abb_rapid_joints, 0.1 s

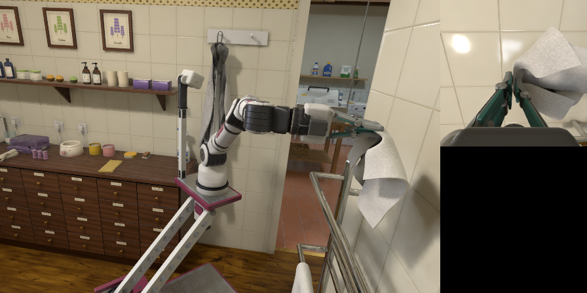R joints 103 44 -34 45 111 78 7, 77 -752 1535, 66 -76 -1, 0 1 -100, 4. Torso joints 507. Camera -532 -1011 1678, 57 75 -33, 81 -59 5
MoveAbsJ [102.8,43.5,-34.3,45.3,111.0,77.6,6.8], vmax, fine, tool0;
g_MoveTo 4.1;
Set_torso [506.9];

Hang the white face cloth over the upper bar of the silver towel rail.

MoveAbsJ [101.8,43.9,-36.4,51.1,110.5,81.8,1.9], vmax, fine, tool0;
g_MoveTo 0.0;
